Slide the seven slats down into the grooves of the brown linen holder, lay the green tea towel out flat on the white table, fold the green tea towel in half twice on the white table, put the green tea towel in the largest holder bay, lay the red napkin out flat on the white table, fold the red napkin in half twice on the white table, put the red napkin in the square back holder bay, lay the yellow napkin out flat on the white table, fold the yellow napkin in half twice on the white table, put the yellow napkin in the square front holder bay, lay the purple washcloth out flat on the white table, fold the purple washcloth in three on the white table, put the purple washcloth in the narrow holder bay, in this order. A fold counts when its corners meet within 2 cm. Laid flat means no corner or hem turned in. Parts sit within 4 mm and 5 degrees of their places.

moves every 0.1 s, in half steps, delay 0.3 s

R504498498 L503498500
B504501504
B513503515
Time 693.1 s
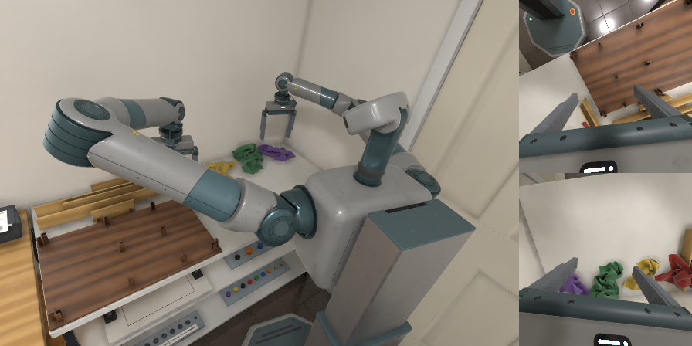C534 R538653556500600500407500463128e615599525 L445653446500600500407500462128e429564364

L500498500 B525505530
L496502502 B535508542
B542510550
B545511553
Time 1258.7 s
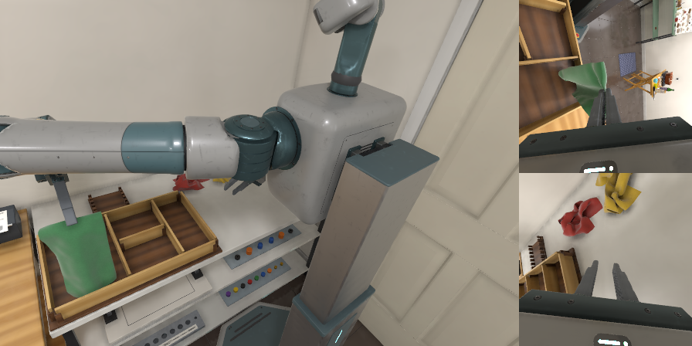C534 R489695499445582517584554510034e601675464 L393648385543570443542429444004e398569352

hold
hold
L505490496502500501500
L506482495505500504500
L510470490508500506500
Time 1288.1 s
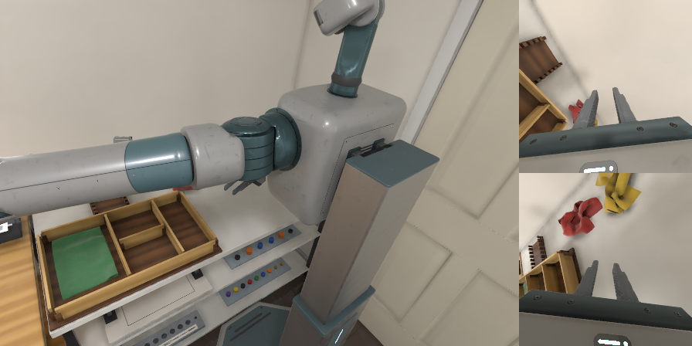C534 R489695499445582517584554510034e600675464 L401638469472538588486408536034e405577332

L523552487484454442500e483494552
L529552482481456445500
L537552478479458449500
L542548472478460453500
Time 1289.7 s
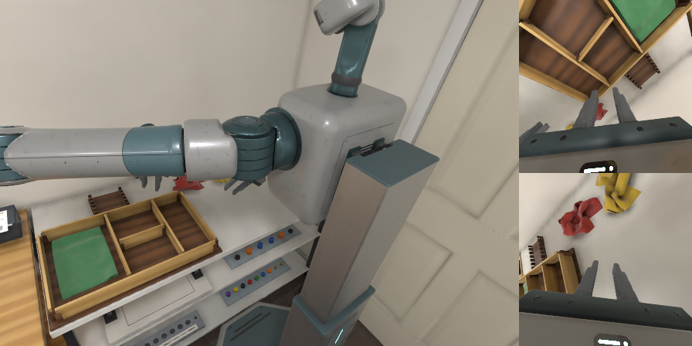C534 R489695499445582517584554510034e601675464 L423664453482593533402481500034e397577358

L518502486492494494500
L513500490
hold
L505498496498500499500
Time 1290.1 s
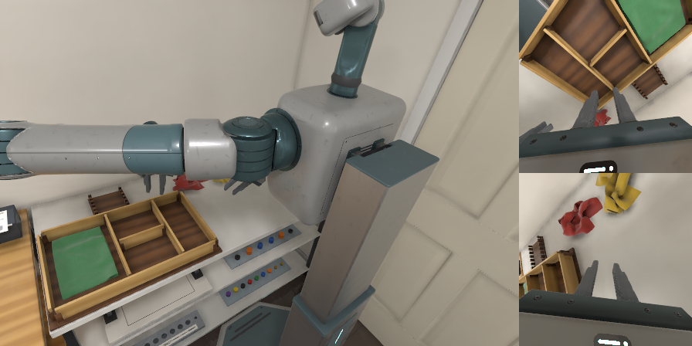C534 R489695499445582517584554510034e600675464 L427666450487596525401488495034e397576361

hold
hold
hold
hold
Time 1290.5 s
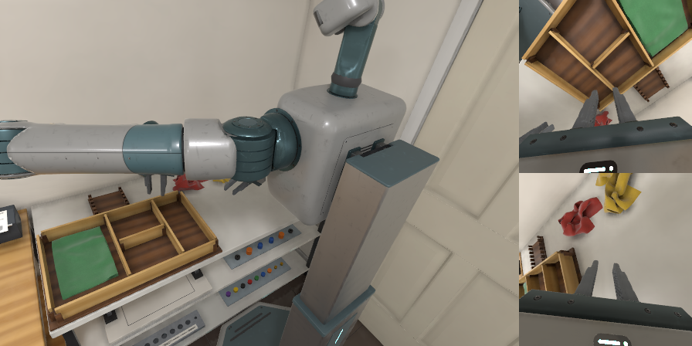C534 R489695499445582517584554510034e600675464 L428666448488597523401489494034e397576362

R498498499
R494496498499498502500
R486492495499494502500e491496526
R479490494499492502500e488492539
R473486492497490500500e484490551
R467486490496488502500e479488554
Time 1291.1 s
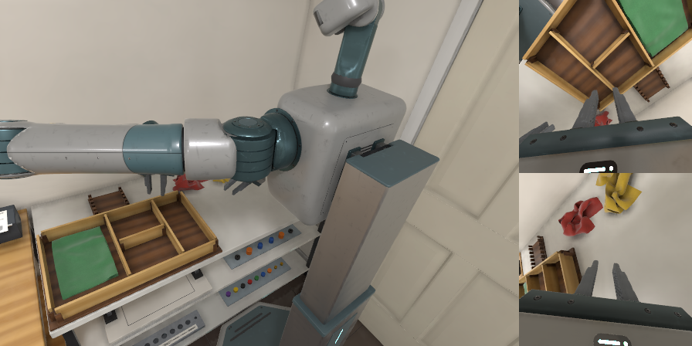C534 R489695499445582517583554510034e600675464 L428666449488597523401489494034e397575362

R464484490494488501500e476484565
R463484489496486499500e474480573 L503498500
R461482488494484498500e471474581
R464484490495482496500e470468588
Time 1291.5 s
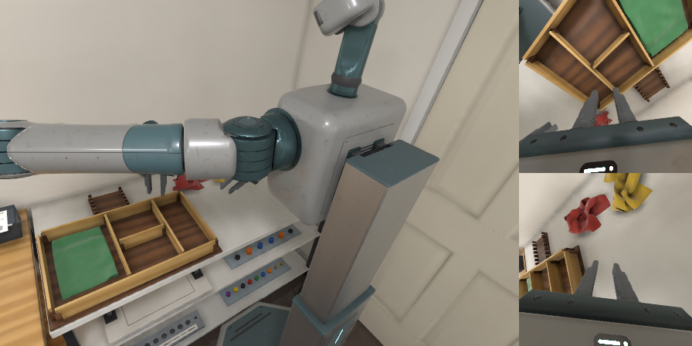C534 R484693498444582513583555514034e598674471 L428666449488597523401489494034e397575362

R468486493494482495500e468462594
R472488497493484492500e469454600
R479488501493484490500e467448603
R487490510495486486500e467440606
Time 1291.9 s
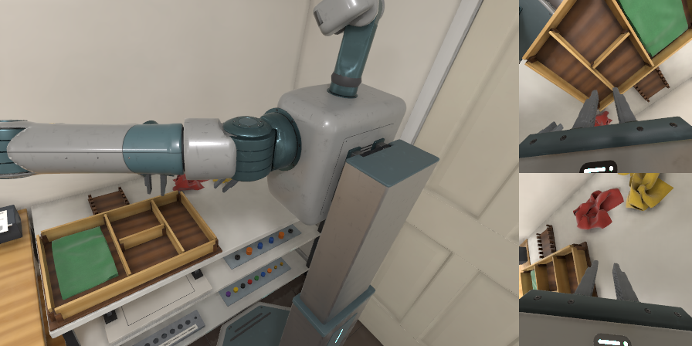C534 R477691496444583506582554520034e593670483 L428666449488597523401489494034e397575362

R494490518495488484500e469432607
R502492527495492481500e469424607
R509490537496494479500e473416605
R518490546497496478500e475410602
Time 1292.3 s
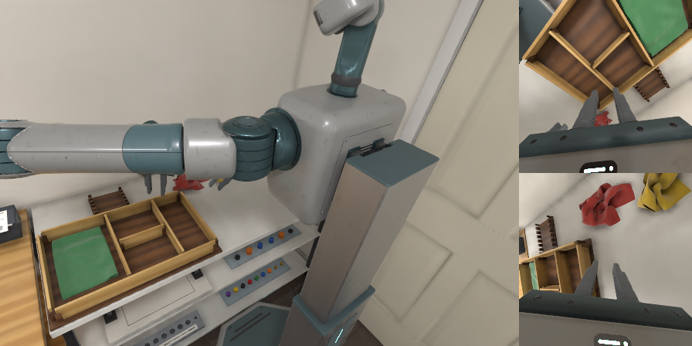C534 R473689496447585499582551525034e587662500 L428666449488597523401489494034e397575362

R526488558498500476500e479404597
R531486564497504475500e482402592
R537482574497508475500e486398587
R542478580498512473500e489396580
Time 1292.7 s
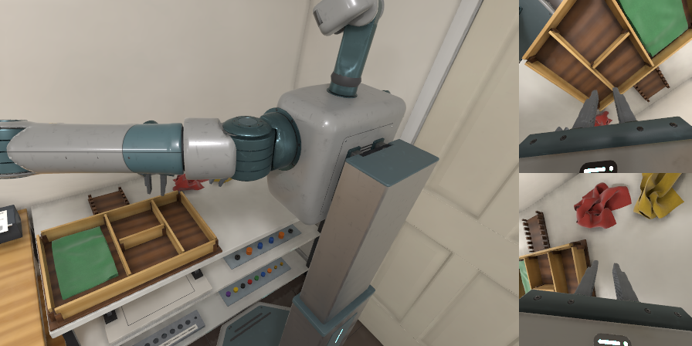C534 R473688502459591495587541528034e583649517 L428666449488597523401489494034e397575362

R544472584499516474500e493394572
R547466586500518477500e497396566
R550464586500520477500e501398558
R551460584500522480500e504402551
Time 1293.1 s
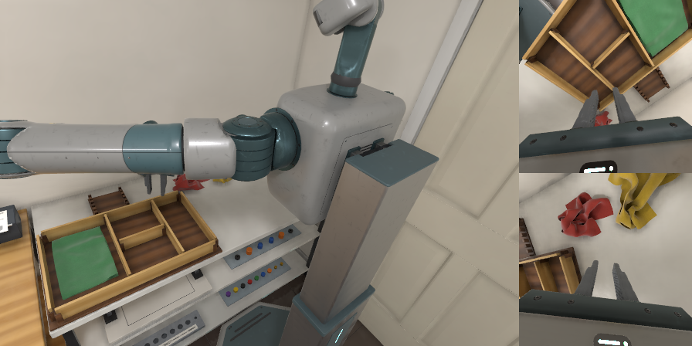C534 R478686514473596495593528524034e580632532 L428666449488597523401489494034e397575362

R551456582500522480500e504406544
R549456578501524483500e506412538
R547456574499522484500e507418533
R542456567500522487500e508426526
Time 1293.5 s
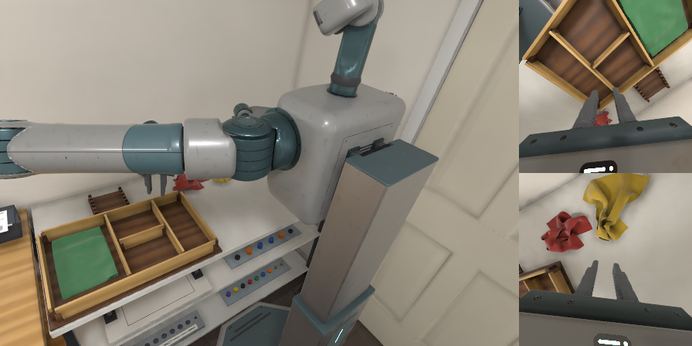C534 R486681528485599498598515514034e581615543 L428666449488597523401489494034e397575362

R538458559500520490500e509434522
R534462551500520490500e508442516
R531466541500516493500e506452512
R526472535499514494500e506460509 L503498500
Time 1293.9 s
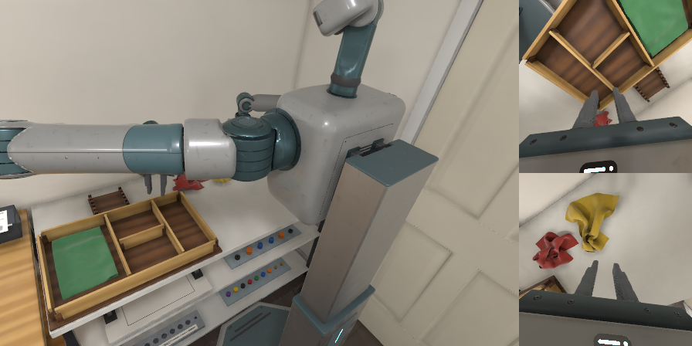C534 R493674541494600499600506500034e583601549 L428666449488597523401489494034e397576362

R521478526501510496500e502470507
R513484515
R508490509501504498500
hold
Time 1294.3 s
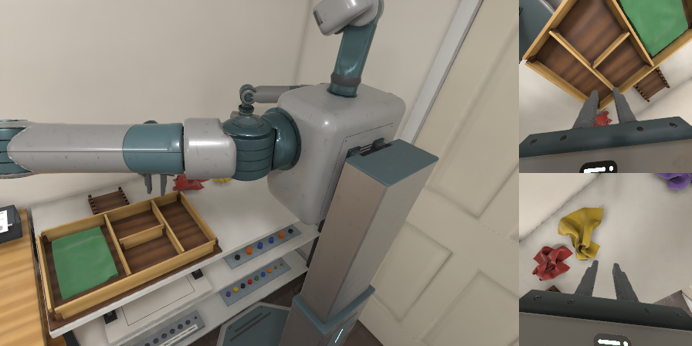C534 R498668549499600500600501490034e585592551 L428666449488597523401489494034e397575362

hold
hold
L507500513
L514504531497502500500
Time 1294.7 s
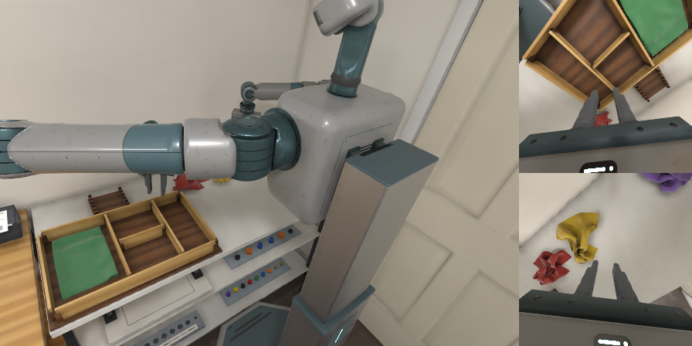C534 R500666551500600500599500487034e585589552 L428666449488597523401489494034e397575362

L524508561494504498500
L534512587491506498500
L541514607490506497500
L545516615490508497500e515506652
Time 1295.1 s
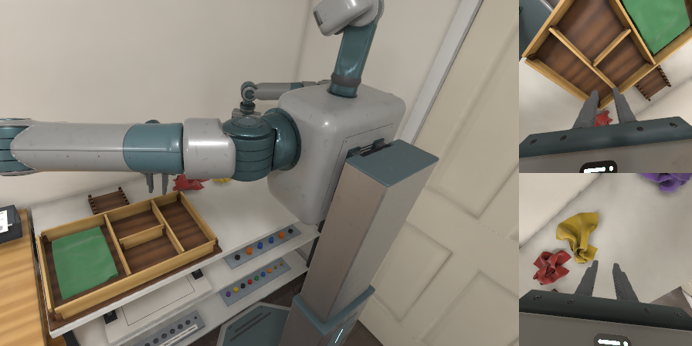C534 R500666551500600500599500487034e585589552 L429666451488597523401489495034e396576364

L546516618491508496500e524506649
L546514618491508496500
L547514619491508496500
R502498497 L546516621490508497500
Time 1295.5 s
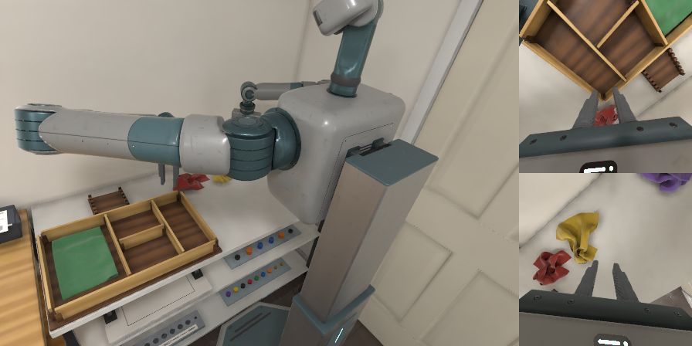C534 R500666552500600500599500487034e585589552 L435669469491598516400491499034e397577386

L546518621490508497500
L545518622490508497500
L545516622491508496500e571516627
L545514620491508496500
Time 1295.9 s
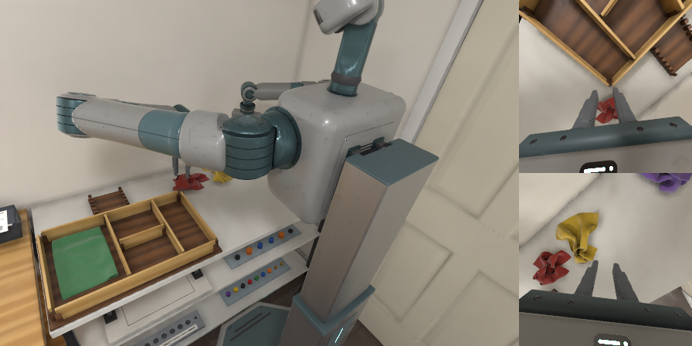C534 R500666551500600500599500487034e585589552 L442672490494599510400494505034e403579410

L544514614491506496500
L541512604492506497500
L534510584494506498500
L524508561
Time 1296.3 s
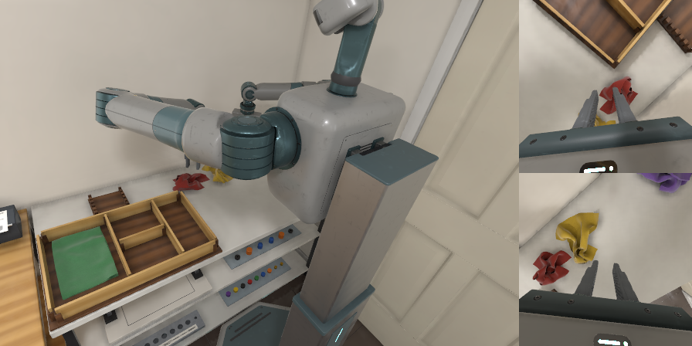C534 R500666552500600500599500487034e585589552 L449676511497600504401497510034e414582432

L513504533
hold
hold
L498498499500500500500
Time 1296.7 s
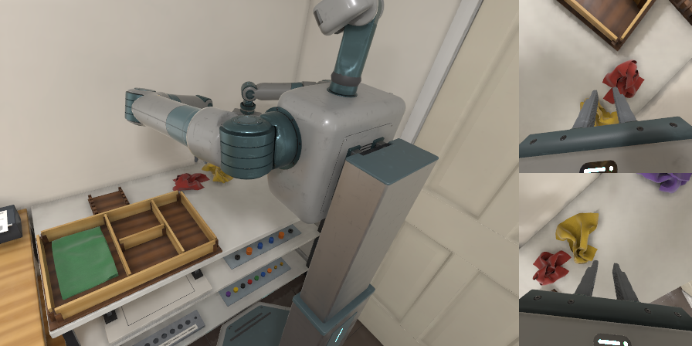C534 R500666552500600500599500487034e585589552 L455678525499600499401499513034e426585447

hold
hold
hold
R500502497 L501502496
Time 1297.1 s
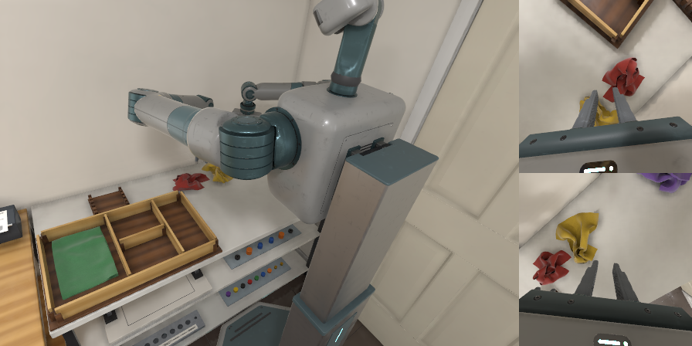C534 R500666552500600500599500487034e585589552 L455678526499600500401499513034e428586449

R500512497e493516500 L501514496e503514502
R500530497e493534500 L499530494e503532502
R500548497e494552498 L500548497e505550504
R500560497e494558498 L498558499e505560504
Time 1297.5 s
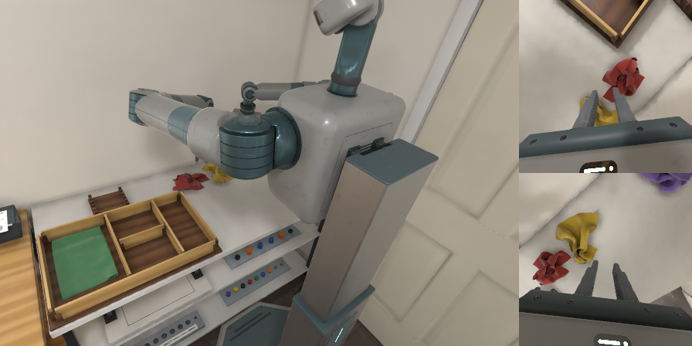C534 R500667552500600500599500487034e585589552 L455678526499600499401499513034e428586449

R500560497e494560498 L500560500e505562504
R500558497e496560499 L501560498e505564504
R500554497e496560499 L502556497e503562502
R501556498e496560499 L501556496e503562502
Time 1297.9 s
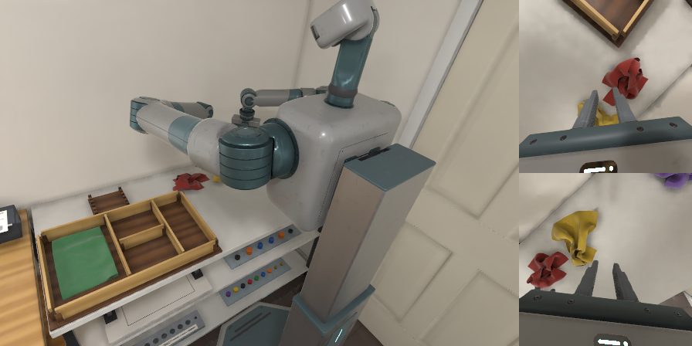C534 R500675552500600500599500487034e585596552 L455687526499600499401499513034e428592449

R501550498e496558499 L500550497e503558502
R501536498e496548499 L500536497e502548501
R500518497
hold
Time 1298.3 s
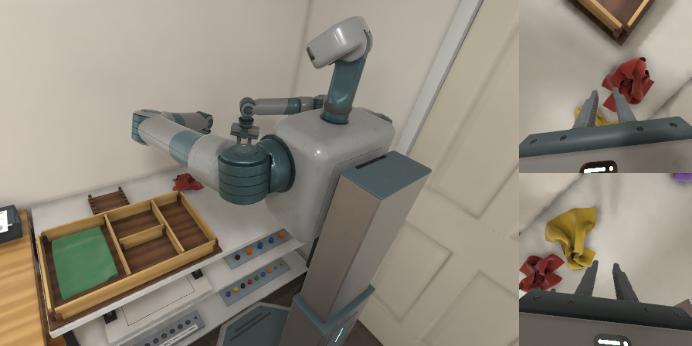C534 R500685552500600500599500487034e585606552 L455697526499600499401499513034e428602449

hold
hold
hold
hold
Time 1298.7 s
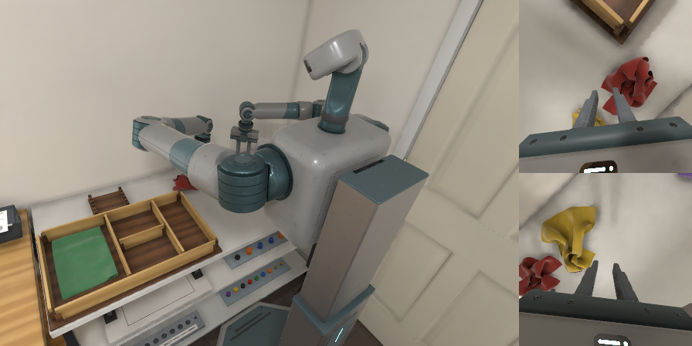C534 R500689552500600500599500487034e585612552 L455700526499600499401499513034e428608449

L500510497500496500500
L500522497500492500500
L501536498500488500500
L500546500501486498500
L500548500503486500500
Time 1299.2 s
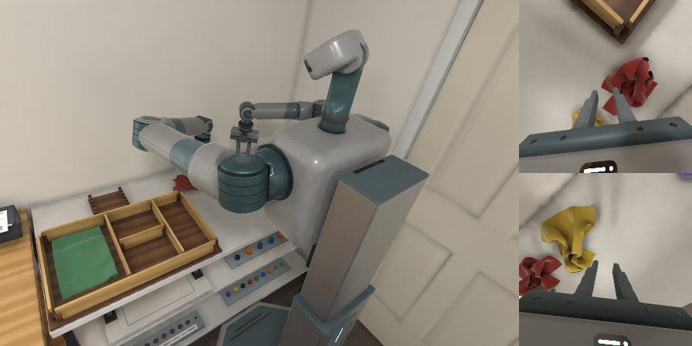C534 R500689552500600500599500487034e585612552 L455700526499600499401499512034e428608449

L498542499502486501500
L500532497
L501524498500496500500
L500520497
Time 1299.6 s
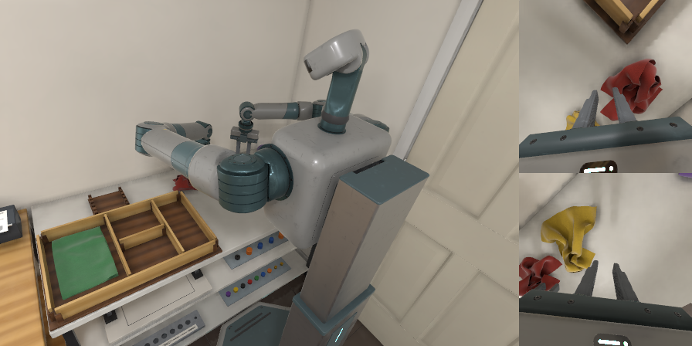C534 R500689552500600500599500487034e585612552 L455708526500600499400500505034e430613449

L500518497
L500518497
L500516497
L500512497
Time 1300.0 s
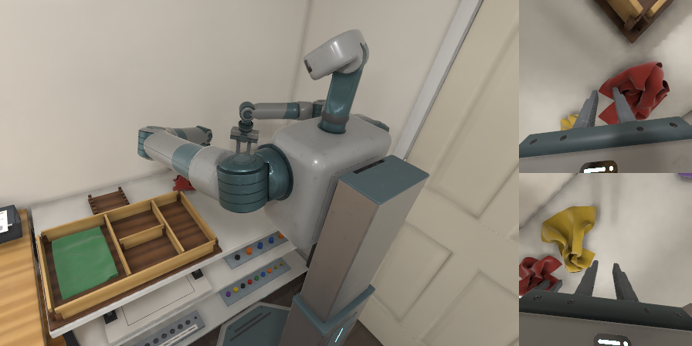C534 R500689552500600500599500487034e585612552 L455713526499600499400499501034e431616450

hold
L500508497500500500496
hold
hold
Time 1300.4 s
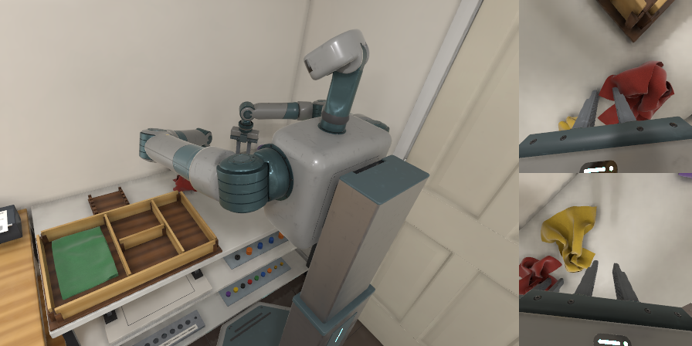C534 R500689552500600500599500487034e585612552 L455715527499600500400499501034e432618450

hold
hold
hold
hold
hold
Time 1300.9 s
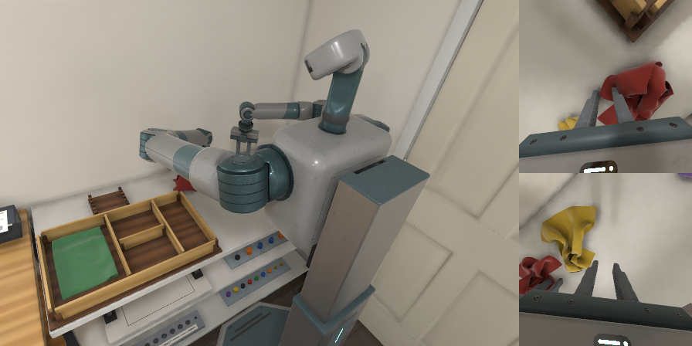C534 R500689551500600500599500487034e585612552 L454715527498600500400498501030e432618450

L502508497
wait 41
L502508497500500497495
hold
hold
hold
L502508497500500497495
hold
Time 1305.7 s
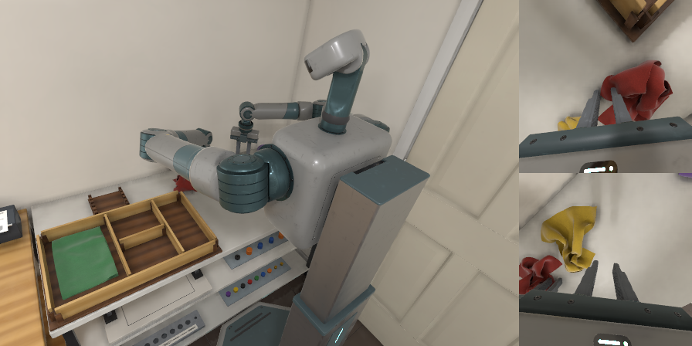C534 R500689552500600500599500487034e585612552 L454715527498600500400498501026e432618450

L504508495500500497495
hold
L504508495498500499495
hold
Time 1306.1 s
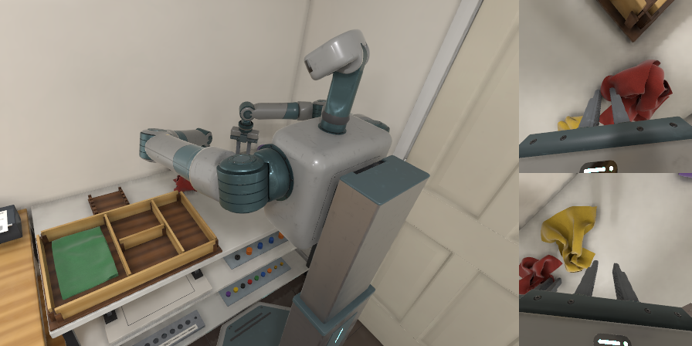C534 R500689552500600500599500487034e585612552 L454715527499600500400499501021e432618450

L504508495498500499497
hold
L504508495500502497497
hold
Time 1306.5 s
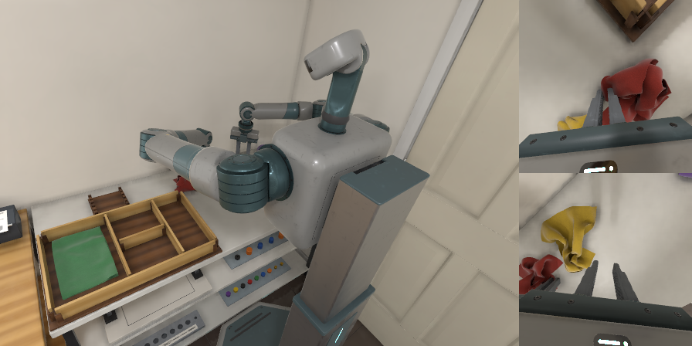C534 R500689552500600500599500487034e585612552 L454715527498600500400498500008e432618450

hold
hold
hold
hold
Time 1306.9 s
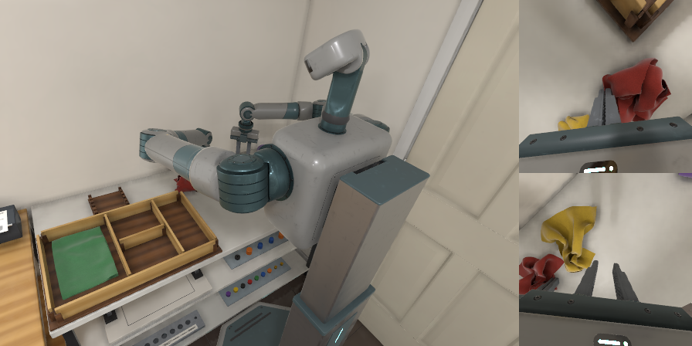C534 R500689552500600500599500487034e585612552 L454715527499600500400499501003e432618450

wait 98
L502506494501500498500
L502504494504502498500
L500498493507504498500e487496490
L502492491510508497500
L500488490514510498500
L500482490517510498500
L498482489520510497500
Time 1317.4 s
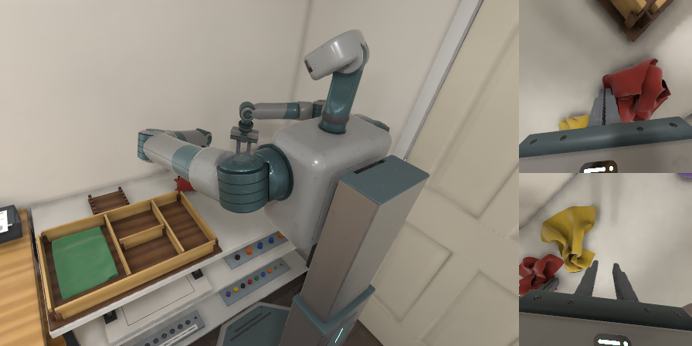C534 R500689552500600500599500487034e585612552 L455715527500600502400499502002e430617448

L500484487522510497500
L500488487525510497500
L499490484527512498500
L499492484528512496500
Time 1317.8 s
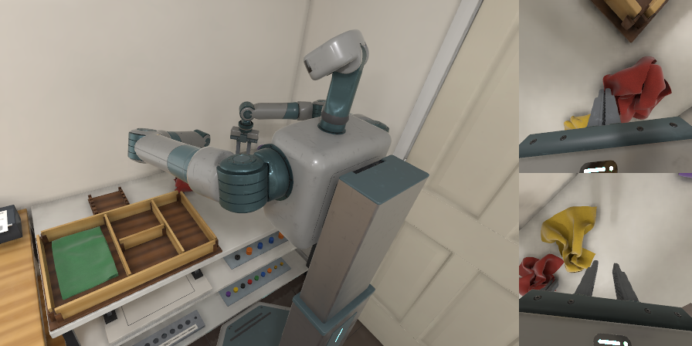C534 R500689552500600500599500487034e585612552 L455713526500600509400500507002e425616443

L499490484528512496500
L499490484528510496500
L501488486525510497500
L501492488522508497500
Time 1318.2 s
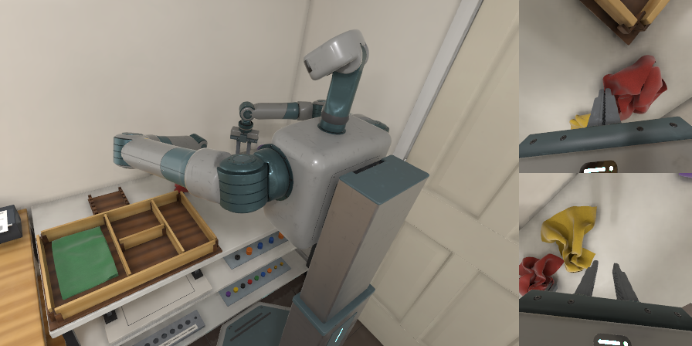C534 R500689552500600500599500487034e585612552 L454711523503597525401499514002e417616434

L502494491517506498500
hold
hold
hold
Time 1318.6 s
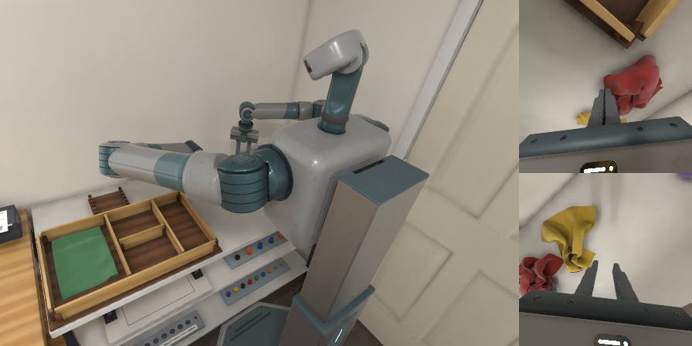C534 R500689552500600500599500487034e585612552 L454710522506592538402499519002e412618424

L501498498
hold
hold
hold
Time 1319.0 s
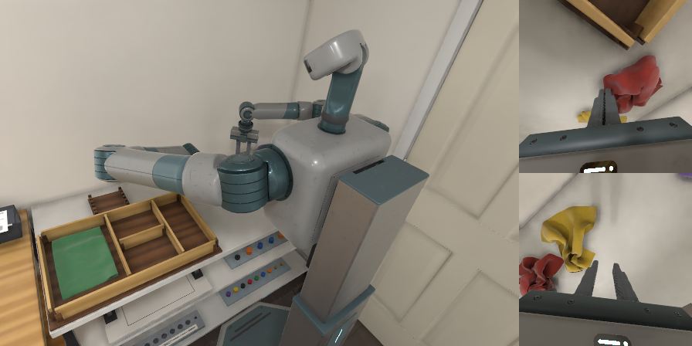C534 R500689552500600500599500487034e585612552 L454710521507590543402498521002e411619421

hold
L500500497
L498500496
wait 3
L501496496500502500500
L500494490499504502500
L497488480499504504500
L495484474499506504500
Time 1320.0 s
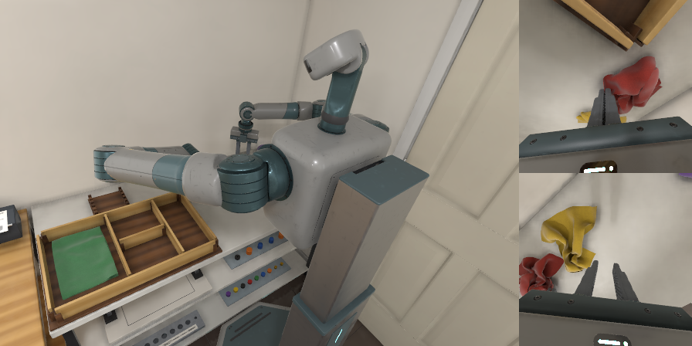C534 R500689552500600500599500487034e585612552 L454710521507590543402498521002e411619421

L496480469498506506500e487478487
L493478467498508506500e487474487
L497478465498508506500
L498480463498508506500
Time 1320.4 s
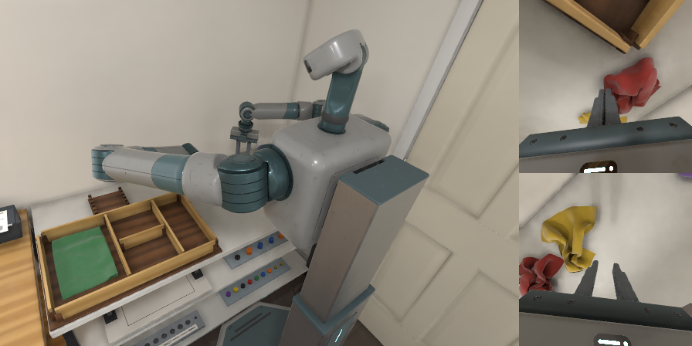C534 R500689552500600500599500487034e585612552 L453709518507590542403497523002e410618419

L501480463497508508500
L505482461497508508500
L508486460497508508500
L512488458498508506500
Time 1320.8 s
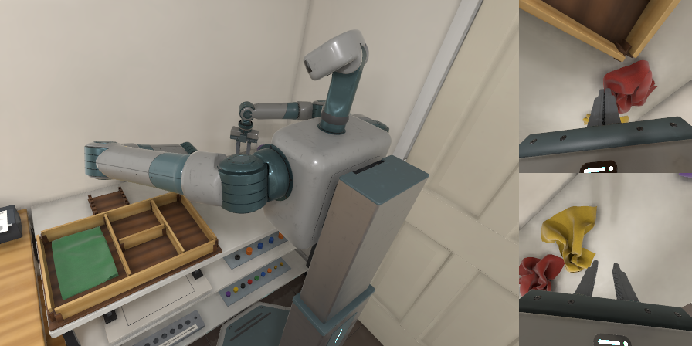C534 R500689552500600500599500487034e585612552 L452705513506591541404494527002e407614416

L513488460498510506500
L513488460498510506500
L515488461498508506500
L514488463498508506500
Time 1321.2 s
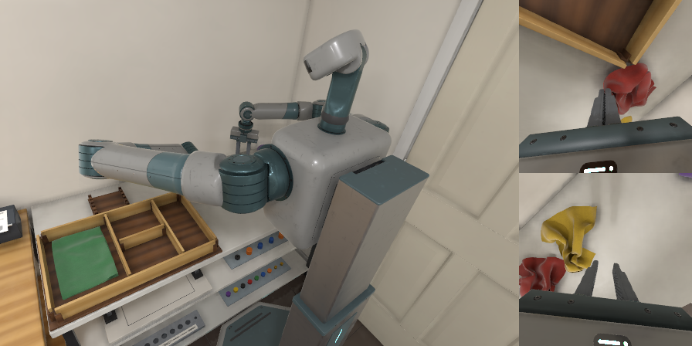C534 R500689552500600500599500487034e585612552 L453703507504592540406490531002e405612413

L510490470498506506500
L507494478
L505496486
L503498492499502502500
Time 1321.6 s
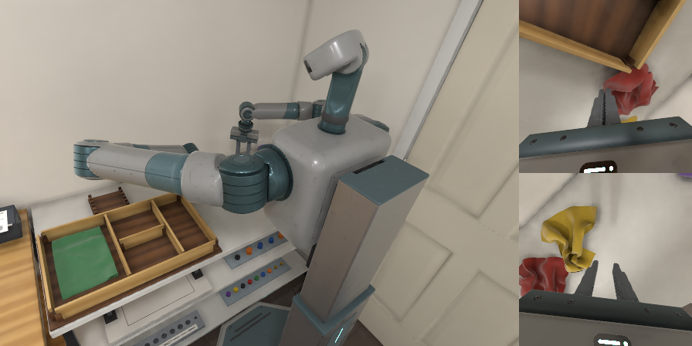C534 R500689552500600500599500487034e585612552 L456701500502592538408487537002e404611411

hold
hold
hold
hold
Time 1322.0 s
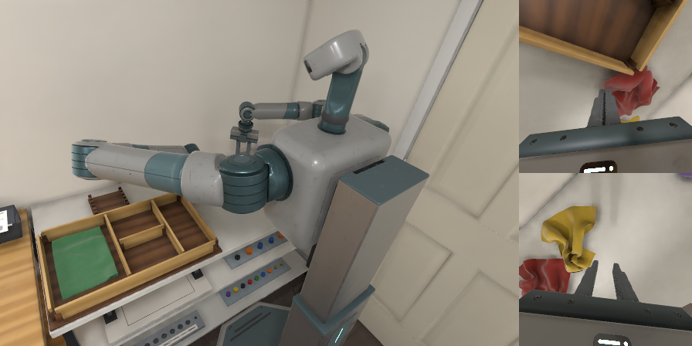C534 R500689552500600500599500487034e585612552 L456700497501593538409486538002e404610410

L506498495
L511500488499500502500e501496508
L521502479496502502500
L529504472495504504500
L537504465494506505500
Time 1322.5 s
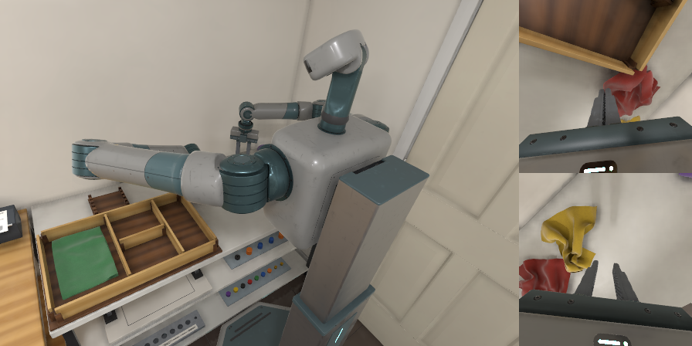C534 R500689552500600500599500487034e585612552 L457700497501593537409485539002e404610410

L539506462494506505500
L542506459494506505500
L543506460494506505500
L543506460494506505500
